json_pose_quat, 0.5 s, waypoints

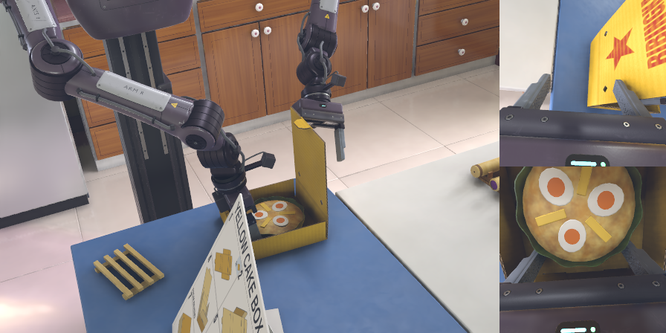R 472 85 777, 2 21 -98, 100 -7 0, 110. L 415 292 866, 69 -30 -66, -6 -93 35, 90. Base. Camera 1404 -218 1534, -81 28 -53, 38 92 -9
{"right": {"position": [0.472, 0.085, 0.777], "rotation": [0.072, -0.728, -0.678, -0.077], "gripper": 0.110}, "left": {"position": [0.415, 0.292, 0.866], "rotation": [0.179, 0.911, 0.038, 0.370], "gripper": 0.090}, "base": [0.000, 0.000, 0.000]}

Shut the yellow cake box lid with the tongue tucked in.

{"right": {"position": [0.472, 0.084, 0.773], "rotation": [0.071, -0.728, -0.678, -0.077]}, "left": {"position": [0.413, 0.267, 0.858], "rotation": [0.181, 0.911, 0.037, 0.370]}}
